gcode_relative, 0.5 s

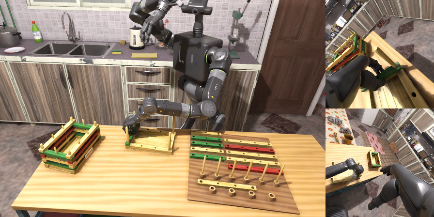R 367 49 502, 0 0 -100, 100 0 0, 96, tips 15 -12 123, 21 106 124, 4 106 125, -13 107 122, -28 104 102. L 575 115 40, 1 0 -100, -66 75 -1, 17, tips 15 -30 125, 24 -62 126, 6 -63 125, -11 -43 56, -22 -42 51. Base. Camera 1053 952 806, -54 -65 -54, -78 63 2

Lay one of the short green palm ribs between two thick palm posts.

T2 G91 G1 X0.0 Y0.0 Z0.0 A0.0 B0.0 C0.0 S27.0
T2 M100 (thumb) -1.8 18.3 4.0
T2 M100 (index) 1.5 -12.9 2.1
T2 M100 (middle) 0.4 -11.5 1.9
